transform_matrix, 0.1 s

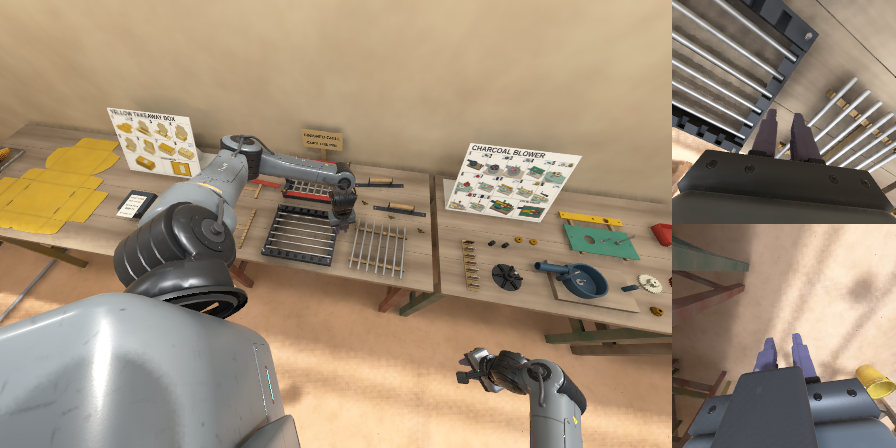R 554 -129 875, 0 -1 -100, 0 -100 1, 24. L 369 461 905, 0 0 -100, 99 -15 0, 22. Base. Head 68 60. Camera 185 62 1709, 19 46 -87, 93 -37 0
right matrix: 1.000 0.001 0.003 0.554 0.001 -1.000 -0.005 -0.129 0.003 0.005 -1.000 0.875; gripper: 0.024
left matrix: 0.150 0.989 -0.001 0.369 0.989 -0.150 0.004 0.461 0.003 -0.002 -1.000 0.905; gripper: 0.022
base: 0.000 0.000 0.000
head: 1.187 1.048

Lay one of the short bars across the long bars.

left matrix: 0.286 0.958 -0.001 0.383 0.958 -0.286 0.004 0.445 0.003 -0.002 -1.000 0.905
